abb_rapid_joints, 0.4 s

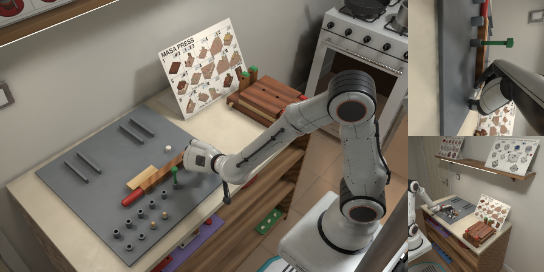R joints -31 14 135 -130 46 73, 592 118 28, 45 -62 -64, 81 58 0, 21, tips 21 36 177, 22 96 178, 9 62 105, -14 57 94, -30 56 84. Torso joints 480. Base. Camera -72 761 1070, 51 -50 -71, -70 -72 1
MoveAbsJ [-30.8,13.7,135.3,-129.9,45.6,73.2], vmax, fine, tool0;
g_MoveTo 21.1;
Set_thumb [21.0,36.4,177.1];
Set_index [21.7,95.8,178.1];
Set_middle [9.0,61.9,105.4];
Set_ring [-14.0,57.2,93.8];
Set_little [-30.2,55.7,84.1];
Set_torso [480.0];
Set_base [0.0,0.0,0.0];

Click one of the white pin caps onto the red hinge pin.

MoveAbsJ [-30.8,13.7,135.3,-130.0,45.6,73.3], vmax, fine, tool0;
g_MoveTo 9.0;
Set_thumb [21.2,44.7,176.4];
Set_index [22.2,86.8,178.2];
Set_middle [8.6,61.4,105.8];
Set_little [-30.0,55.6,84.2];
Set_base [0.0,-0.1,0.0];
